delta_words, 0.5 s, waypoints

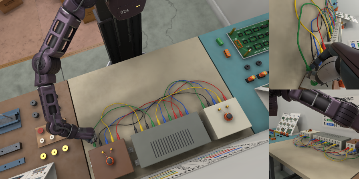R -245 923 89, 21 83 -51, 92 0 38, 0, tips 13 31 105, 13 50 106, 5 37 57, -8 35 51, -18 34 46. Base. Camera 965, -5 93 36, 100 5 0

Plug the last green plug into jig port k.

R right 1 up 1 near 2 close 1t500505499i501493498m500500500r500500499l500500500 B500500500
